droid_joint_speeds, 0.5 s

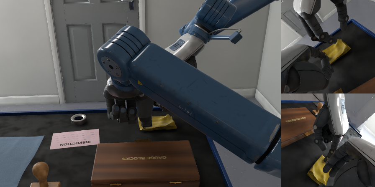R joints 53 17 -67 120 26 -100 63, 599 96 59, 0 0 -100, 96 26 0, 32, tips 21 40 176, 30 93 178, 6 93 178, -18 94 173, -39 97 155. L joints 43 36 -34 95 78 -93 -50, 701 213 24, -1 10 -99, -2 99 10, 0, tips 47 -111 134, 41 -156 172, 8 -57 90, -14 -54 83, -31 -53 77. Torso joints 468. Camera 702 853 453, -1 -90 -43, -100 3 -2

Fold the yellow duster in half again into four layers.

[0.04, 0.04, 0.12, -0.10, 0.06, -0.02, -0.01, 0.62, 0.000, -0.021, 0.000, 0.000, 0.022, 0.000, 0.000, 0.023, 0.000, 0.000, 0.021, 0.000, 0.000, 0.021, 0.000, 0.00, 0.00, 0.00, 0.00, 0.00, 0.00, 0.00, 1.00, 0.000, 0.000, 0.000, 0.000, 0.000, 0.000, 0.000, 0.000, 0.000, 0.000, 0.000, 0.000, 0.000, 0.000, 0.000, 0.000]
